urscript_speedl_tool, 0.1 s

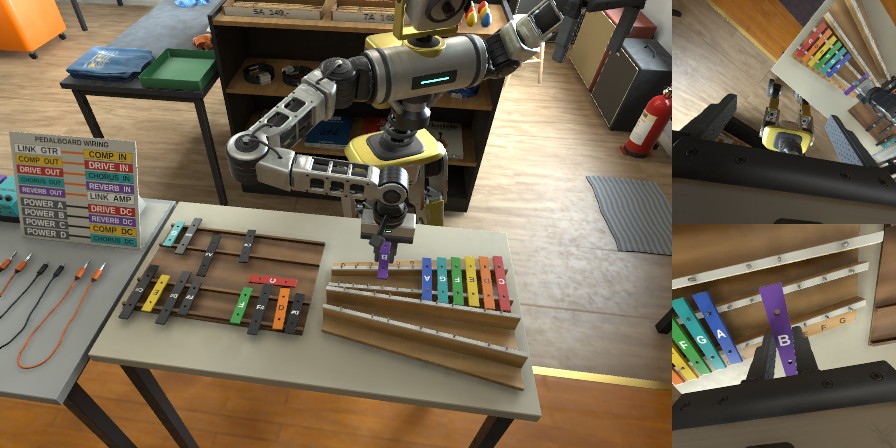R 108 748 653, 0 100 0, -99 0 15, 21. L 437 315 750, 0 100 0, -94 0 -34, 110. Base. Camera 852, 0 70 71, 100 0 0

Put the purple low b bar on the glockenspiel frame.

speedl(in_tool([0.012, -0.194, 0.047, -0.05, -0.03, -0.08]), a=5) # right
rq_move(254) # right
speedl(in_tool([0.000, 0.000, 0.000, 0.00, 0.00, 0.00]), a=5) # left
rq_move(0) # left
set_base([0.000, 0.000, 0.00])
